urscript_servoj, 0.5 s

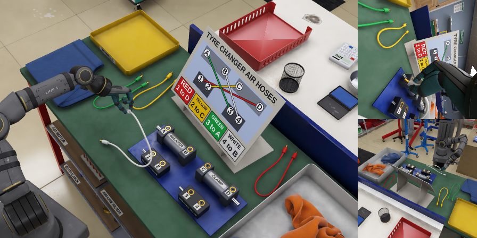R joints 108 -59 96 90 23 50 9, 547 38 150, -14 -50 -86, 95 -32 3, 2, tips 14 28 104, 13 48 105, 5 38 53. Torso joints 529. Base. Camera -124 -611 1315, 51 33 -80, 58 -81 4
servoj([1.8815, -1.0326, 1.6689, 1.5653, 0.3959, 0.8718, 0.1559])
rq_move(249)
set_thumb([0.014, 0.028, 0.104])
set_index([0.013, 0.048, 0.105])
set_middle([0.005, 0.038, 0.053])
set_torso([0.529])
set_base([0.000, 0.000, 0.0000])

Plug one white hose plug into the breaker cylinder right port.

servoj([2.0285, -1.1880, 1.6703, 1.4203, 0.2628, 0.9089, 0.0839])
rq_move(255)
set_thumb([0.015, 0.043, 0.099])
set_index([0.016, 0.035, 0.099])
